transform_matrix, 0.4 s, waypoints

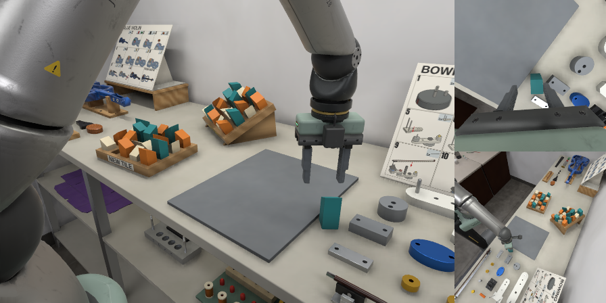R 175 -496 107, 0 0 -100, -42 -91 0, 54. Base. Camera -256 -128 406, 85 -34 -41, -38 -92 -4
matrix: 0.907 -0.421 0.003 0.175 -0.421 -0.907 0.002 -0.496 0.002 -0.004 -1.000 0.107; gripper: 0.054
base: 0.000 0.000 0.000

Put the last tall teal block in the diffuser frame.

matrix: 0.892 -0.452 -0.005 0.157 -0.452 -0.892 0.001 -0.505 -0.005 0.001 -1.000 0.100
